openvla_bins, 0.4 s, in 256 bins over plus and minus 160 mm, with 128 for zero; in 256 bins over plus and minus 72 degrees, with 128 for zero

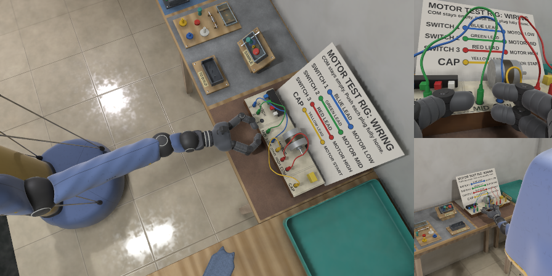R 192 -24 1061, 98 -14 11, 16 94 -29, 21, tips 0 -22 159, 15 21 160, -15 21 160. Base. Camera 1081, 0 -29 -96

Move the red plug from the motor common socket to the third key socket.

114 128 121 128 128 128 33 128 128 128 128 128 128 128 128 128 128 128 128
